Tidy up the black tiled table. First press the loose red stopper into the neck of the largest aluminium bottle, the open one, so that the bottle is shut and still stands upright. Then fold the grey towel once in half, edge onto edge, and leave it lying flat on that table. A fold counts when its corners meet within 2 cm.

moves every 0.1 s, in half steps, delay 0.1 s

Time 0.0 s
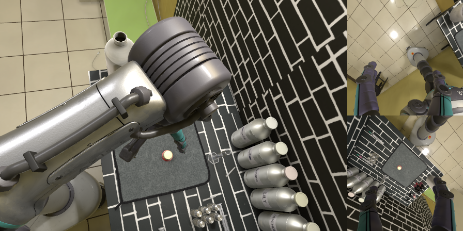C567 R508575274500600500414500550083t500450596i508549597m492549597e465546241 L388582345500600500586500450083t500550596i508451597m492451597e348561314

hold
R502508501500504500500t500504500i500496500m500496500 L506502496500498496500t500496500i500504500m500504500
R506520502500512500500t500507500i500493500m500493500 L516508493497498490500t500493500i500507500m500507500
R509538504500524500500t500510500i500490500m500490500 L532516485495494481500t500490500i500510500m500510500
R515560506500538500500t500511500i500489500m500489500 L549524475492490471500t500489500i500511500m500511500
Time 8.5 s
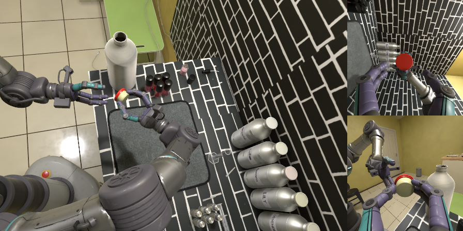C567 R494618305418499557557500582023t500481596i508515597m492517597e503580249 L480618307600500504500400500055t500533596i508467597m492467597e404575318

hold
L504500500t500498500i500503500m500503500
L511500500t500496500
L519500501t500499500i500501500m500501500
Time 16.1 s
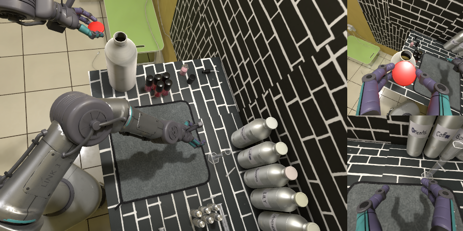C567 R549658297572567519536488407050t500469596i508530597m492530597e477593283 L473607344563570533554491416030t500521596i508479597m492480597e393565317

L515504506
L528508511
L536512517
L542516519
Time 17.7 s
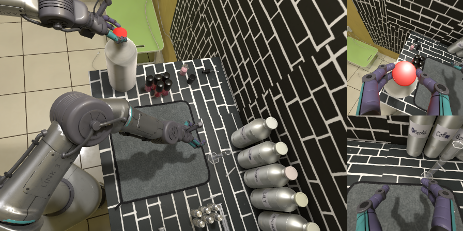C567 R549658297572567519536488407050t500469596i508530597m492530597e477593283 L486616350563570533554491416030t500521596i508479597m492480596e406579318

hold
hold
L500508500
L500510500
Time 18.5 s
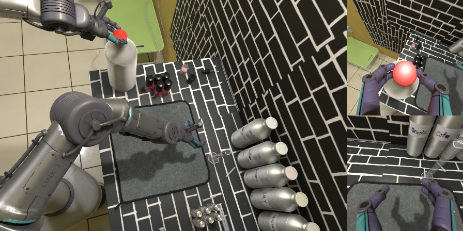C567 R549658297572567519536488407050t500469596i508530597m492530597e477593283 L486618350563570534554492416031t500522596i508479597m492479596e407580318

L500510500507500505500
L500510500507500505500
hold
hold
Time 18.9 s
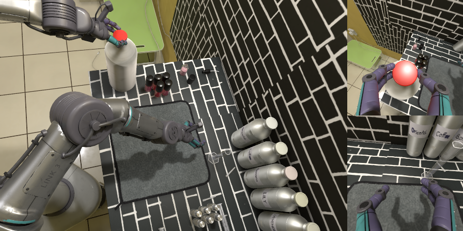C567 R549658297572567519536488407050t500469596i508530597m492530597e477593283 L486619350561569538554498416031t500522596i508479596m492479596e408579317

hold
hold
L500510500
hold
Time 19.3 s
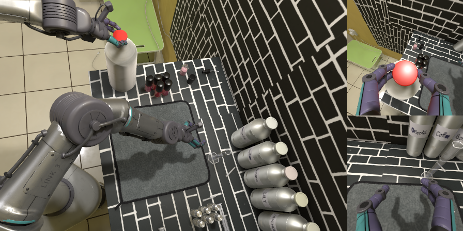C567 R549658297572567519536488407050t500469596i508530597m492530597e477593283 L486619350561569538554498416031t500522596i508479596m492479596e408579317

L500510500
L500506500
hold
hold
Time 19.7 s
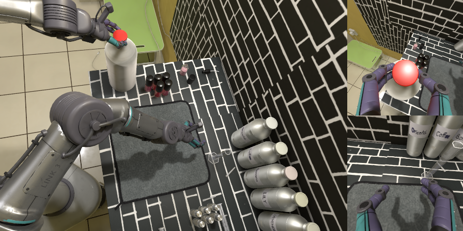C567 R549658297572567519536488407050t500469596i508530597m492530597e477593283 L486620350561569538554499416030t500521596i508480596m492479596e408579317

L500502500
L500498500
L500496500
L500494500
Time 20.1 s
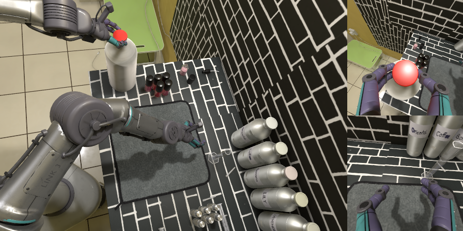C567 R549658297572567519536488407050t500469596i508530597m492530597e477593283 L486619350561570538554499416030t500521596i508480596m492479597e408579317

hold
hold
hold
Lt500494498i500504499m500504499
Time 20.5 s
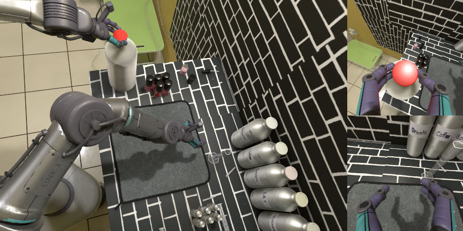C567 R549658297572567519536488407050t500469596i508530597m492530597e477593283 L486619350561570538554499416031t500521596i508479597m492479597e408579317

L498500499t500501500i500501500m500501500
Li500499500m500499500
hold
Lt500500499i500499500m500498500
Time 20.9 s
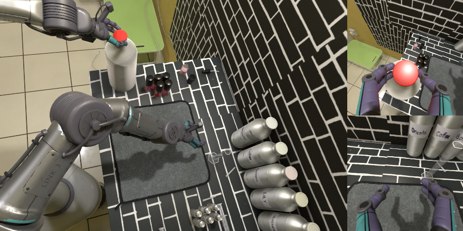C567 R549658297572567519536488407050t500469596i508530597m492530597e477593283 L486619350561570538554499416034t500524596i508479597m492478597e408579317

Lt500501500i500498500
Lt500504500i500496500m500496500
L500500500
hold
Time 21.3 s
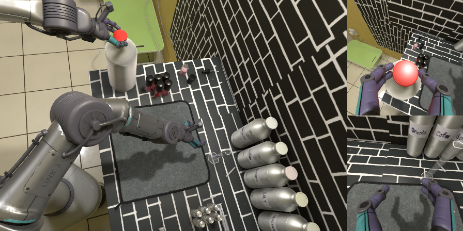C567 R549658297572567519536488407050t500469596i508530597m492530597e477593283 L486619350561570538554498416036t500525596i508477597m492477597e408579317

Lt500501500
L499496497
L499494497
L499494497
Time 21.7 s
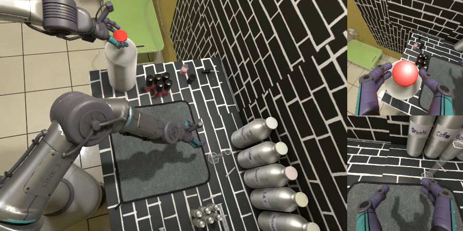C567 R549658297572567519536488407050t500469596i508530597m492530597e477593283 L486619350561570538554498416041t500527596i508474597m492474597e408579317

L499494497
L499496497
hold
hold
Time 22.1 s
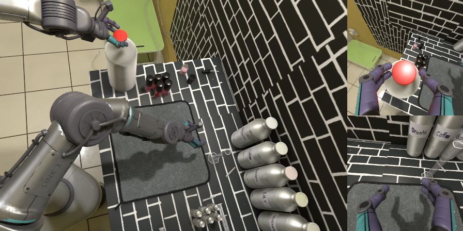C567 R549658297572567519536488407050t500469596i508530597m492530597e477593283 L486618349561570538554498416042t500527596i508474597m492474597e407578317

Lt500498500i500502500m500502500
Lt500495500i500505500m500505500
hold
Lt500495500i500505500m500505500
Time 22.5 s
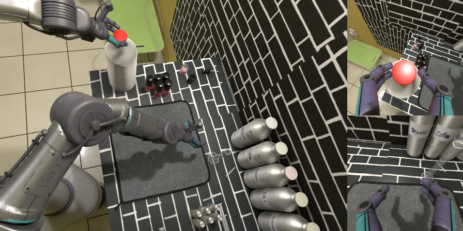C567 R549658297572567519536488407050t500469596i508530597m492530597e477593283 L486618349561570538554498416037t500525596i508476597m492476597e407578317

Lt500495500i500499500m500505500
Lt500499500i500501500m500501500
Lt500495499i500505499m500504499
Lt500491497i500509498m500508498
